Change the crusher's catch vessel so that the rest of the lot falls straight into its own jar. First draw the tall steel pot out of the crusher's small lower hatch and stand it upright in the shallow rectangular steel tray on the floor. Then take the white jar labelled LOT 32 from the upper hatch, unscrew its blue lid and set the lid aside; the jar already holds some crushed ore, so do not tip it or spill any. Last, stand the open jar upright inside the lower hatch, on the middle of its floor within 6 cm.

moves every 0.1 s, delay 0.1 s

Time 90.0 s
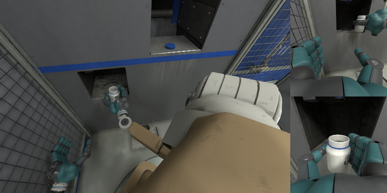C548 R449640388461500592592500539062t500453680i543541683m514541683r486541683l457541683e541628279 L404665307501500600600500499109t500569680i543434683m514434683r486434683l457434683e459627194

R479502538500509500500
R479502538499509500500
R480502537499509499500
R482502535499508499500
R485503532499506500500
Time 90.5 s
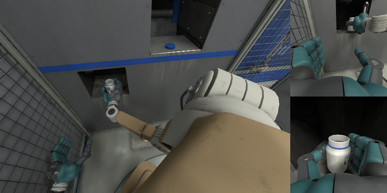C548 R438641409477499597597500523062t500453680i543541683m514541683r486541683l457541683e522625301 L405665306501500600600500499109t500569680i543434683m514434683r486434683l457434683e459627193

R489504528499504500500
R492504524
R495504519499501500500
R497504515
R499503510t500524496m500488498r500488498l500486497
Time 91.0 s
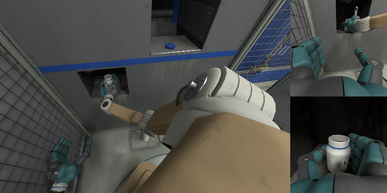C548 R432643424483499599599500517062t500453680i543541683m514541683r486541683l457541683e509617314 L405665306501500600600500499109t500569680i543434683m514434683r486434683l457434683e460627193

R499502505
R500501501
hold
hold
hold
hold
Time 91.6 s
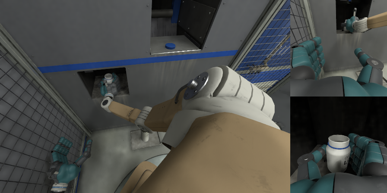C548 R432644427483500599599500517062t500453680i543541683m514541683r486541683l457541683e507615317 L405665306501500600600500499109t500569680i543434683m514434683r486434683l457434683e460627193

R501499499
hold
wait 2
R500501499
R500503499
R500504499
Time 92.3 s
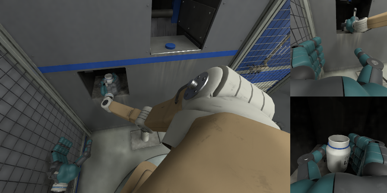C548 R432644427483500599599501517062t500453680i543541683m514541683r486541683l457541683e507615317 L405665306501500600600500499109t500569680i543434683m514434683r486434683l457434683e460627193

R500504499
R500504499
R501505499
R501499499
hold
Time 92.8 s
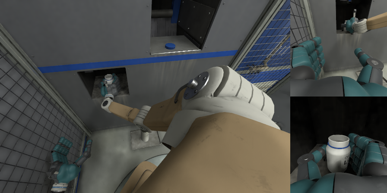C548 R432645428483499599599500517062t500453680i543541683m514541683r486541683l457541683e505614318 L405666306501500600600500499109t500569680i543434683m514434683r486434683l457434683e459627193

hold
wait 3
R500500498t500513499i500494499m500493499r500493499l500492498
Rt500501500i500499500m500499500r500499500l500499500
R501500498t500499500i500501500m500501500r500501500l500501500
Rt500498500i500502500m500502500r500502500l500502500
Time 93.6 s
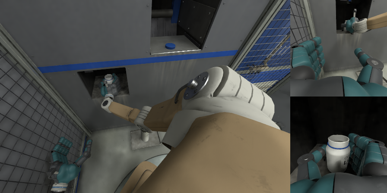C548 R432645427483500599599500517064t500452680i543541683m514541683r486541683l457541683e506615317 L405665306501500600600500499109t500569680i543434683m514434683r486434683l457434683e460627193

Rt500498500i500502500m500503500r500503500l500502500
R500500498t500498500i500503500m500503500r500503500l500503500
R501499496t500492500i500509500m500511500r500510500l500509500
R502498492t500485500i500514500m500515500r500514500l500514500
R503496486t500483500i500518500m500518500r500518500l500518500
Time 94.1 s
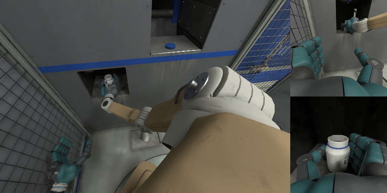C548 R432645426483500599599500517076t500447680i543548683m514548683r486548683l457548683e507615316 L405666306501500600600500499109t500569680i543434683m514434683r486434683l457434683e460627193

R504495478t500488500
R507494469501499500500t500494500
R511493461501498500500
R517493455501495500500
R521492453501492500500
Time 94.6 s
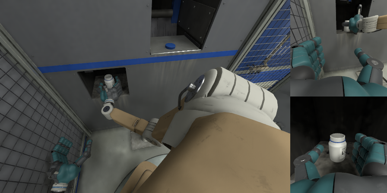C548 R436642411481501598598500519104t500434680i543563683m514563683r486563683l457563683e516622305 L405665306501500600600500499109t500569680i543434683m514434683r486434683l457434683e460627193

R526493452501490500500
R527492454502489501500
R525493458502489501500
R521494464502490500500
R515497475502493500500
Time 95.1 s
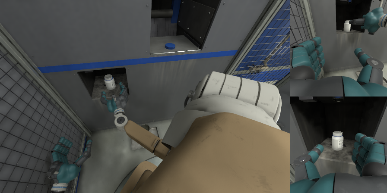C548 R448638387464501593593500536104t500434680i543563683m514563683r486563683l457563683e538628279 L405665307501500600600500499109t500569680i543434683m514434683r486434683l457434683e459627194

R509499485501496500500
R504500493
R501500497
hold
hold
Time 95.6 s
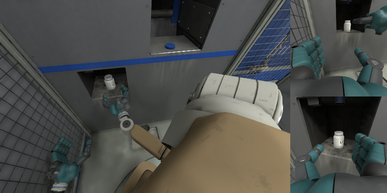C548 R452638381459500591591500541104t500434680i543564683m514564683r486564683l457564683e545628271 L404666307501500600600500499109t500569680i543434683m514434683r486434683l457434683e459627194

hold
hold
hold
R500501499
hold
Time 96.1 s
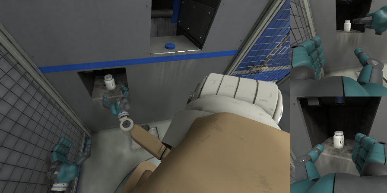C548 R452638381459500591591500541104t500434680i543564683m514564683r486564683l457564683e545628271 L404666307501500600600500499109t500569680i543434683m514434683r486434683l457434683e459627194

R500501499
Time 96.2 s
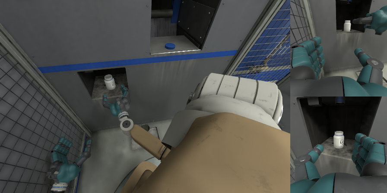C548 R451638381459500591591500541104t500434680i543564683m514564683r486564683l457564683e545628271 L404666307501500600600500499109t500569680i543434683m514434683r486434683l457434683e459627194

hold
hold
hold
hold
hold
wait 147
done
